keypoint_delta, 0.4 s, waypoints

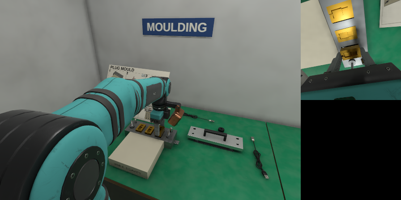R 29 513 639, 0 100 0, 41 0 91, 56. Base. Camera 1382, -2 48 88, 100 3 0

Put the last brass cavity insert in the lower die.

R500504500504500509496500491 B500500500
